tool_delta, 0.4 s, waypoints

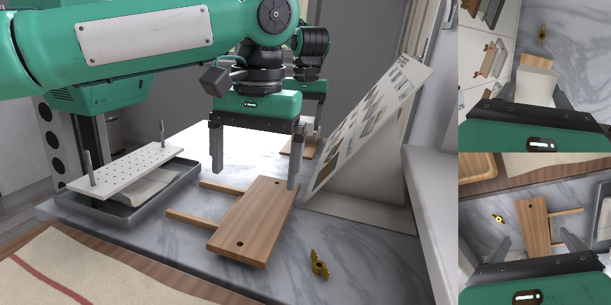R 38 190 373, 0 100 0, -91 0 41, 105. L 198 229 739, 0 100 0, -94 0 35, 72. Base. Camera 1089, 0 39 92, 100 -1 0

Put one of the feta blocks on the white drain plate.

R501500500 L628599486500500503495 B500500500
